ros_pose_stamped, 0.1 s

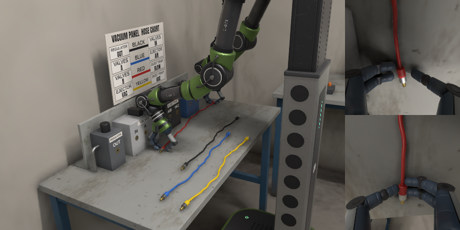R 460 -374 799, 1 0 -100, 100 0 1, 9, tips 0 -14 128, 12 12 130, -12 13 130. L 403 256 802, 2 0 -100, -100 -1 -2, 29, tips 0 24 130, 12 -22 131, -12 -22 130. Base. Camera -348 1298 1469, 51 -78 -37, -84 -53 -6
right_pose: {position: {x: 0.4605, y: -0.3742, z: 0.7991}, orientation: {x: 0.707, y: 0.708, z: 0.004, w: 0.002}}
right_gripper: {position: 0.0092}
right_thumb: {thumb_x: 0.0000, thumb_y: -0.0136, thumb_z: 0.1277}
right_index: {index_x: 0.0115, index_y: 0.0122, index_z: 0.1302}
right_middle: {middle_x: -0.0115, middle_y: 0.0133, middle_z: 0.1304}
left_pose: {position: {x: 0.4031, y: 0.2557, z: 0.8020}, orientation: {x: -0.709, y: 0.705, z: -0.006, w: 0.006}}
left_gripper: {position: 0.0295}
left_thumb: {thumb_x: 0.0000, thumb_y: 0.0243, thumb_z: 0.1301}
left_index: {index_x: 0.0115, index_y: -0.0220, index_z: 0.1305}
left_middle: {middle_x: -0.0115, middle_y: -0.0225, middle_z: 0.1305}
base: {forward: 0.0000, left: 0.0000, turn_left: 0.000}

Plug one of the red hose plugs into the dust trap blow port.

right_pose: {position: {x: 0.4603, y: -0.3743, z: 0.7953}, orientation: {x: 0.707, y: 0.708, z: 0.004, w: 0.001}}
right_gripper: {position: 0.0000}
right_thumb: {thumb_x: 0.0000, thumb_y: -0.0095, thumb_z: 0.1263}
right_index: {index_x: 0.0115, index_y: 0.0089, index_z: 0.1287}
right_middle: {middle_x: -0.0115, middle_y: 0.0091, middle_z: 0.1291}
left_pose: {position: {x: 0.4019, y: 0.2558, z: 0.7955}, orientation: {x: -0.709, y: 0.705, z: -0.007, w: 0.006}}
left_gripper: {position: 0.0340}
left_thumb: {thumb_x: 0.0000, thumb_y: 0.0282, thumb_z: 0.1319}
left_index: {index_x: 0.0115, index_y: -0.0223, index_z: 0.1304}
left_middle: {middle_x: -0.0115, middle_y: -0.0228, middle_z: 0.1308}
